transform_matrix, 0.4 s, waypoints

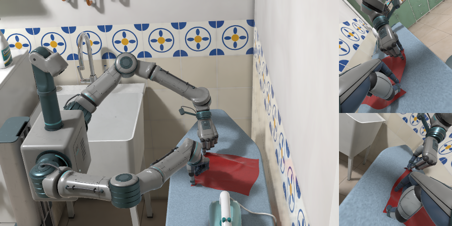R 541 83 893, 0 -3 -100, 22 98 -3, 23, tips 15 18 121, 15 76 122, 6 37 87, -8 31 78, -18 32 70. L 578 223 921, 0 1 -100, -22 97 1, 0, tips 15 -42 121, 17 -56 121, 7 -32 70, -8 -29 64, -17 -31 57. Camera 621 -1488 2081, -9 87 -49, 100 7 -6
right matrix: -0.976 0.217 0.000 0.541 0.216 0.976 -0.027 0.083 -0.006 -0.026 -1.000 0.893; gripper: 0.023; thumb: 0.015 0.018 0.121; index: 0.015 0.076 0.122; middle: 0.006 0.037 0.087; ring: -0.008 0.031 0.078; little: -0.018 0.032 0.070
left matrix: -0.975 -0.223 0.002 0.578 -0.223 0.975 0.007 0.223 -0.004 0.006 -1.000 0.921; gripper: 0.000; thumb: 0.015 -0.042 0.121; index: 0.017 -0.056 0.121; middle: 0.007 -0.032 0.070; ring: -0.008 -0.029 0.064; little: -0.017 -0.031 0.057

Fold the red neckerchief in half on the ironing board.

right matrix: -0.976 0.216 -0.007 0.541 0.216 0.976 -0.030 0.084 0.000 -0.031 -1.000 0.888; gripper: 0.017; thumb: 0.015 0.022 0.122; index: 0.015 0.072 0.123; ring: -0.008 0.031 0.077; little: -0.018 0.032 0.071
left matrix: -0.975 -0.222 0.002 0.578 -0.222 0.975 0.006 0.223 -0.003 0.006 -1.000 0.921; thumb: 0.017 -0.050 0.118; index: 0.018 -0.048 0.118; ring: -0.008 -0.029 0.063; little: -0.016 -0.031 0.058
